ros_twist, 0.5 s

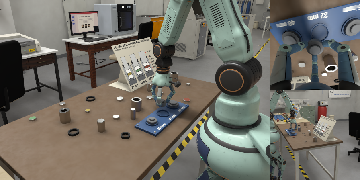R 213 -223 64, 0 0 -100, 97 24 0, 45, tips 0 -31 146, 28 15 146, -26 14 145. Base. Camera 311 693 511, 3 -92 -39, -100 -3 0

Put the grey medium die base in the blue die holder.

twist: {linear: {x: 0.007, y: 0.037, z: -0.017}, angular: {x: -0.01, y: 0.01, z: -0.02}}
gripper: {position: 0.030}
thumb: {thumb_x: 0.000, thumb_y: 0.000, thumb_z: 0.000}
index: {index_x: 0.000, index_y: 0.000, index_z: 0.000}
middle: {middle_x: 0.000, middle_y: 0.000, middle_z: 0.000}
cmd_vel: {linear: {x: 0.000, y: 0.000}, angular: {z: 0.000}}
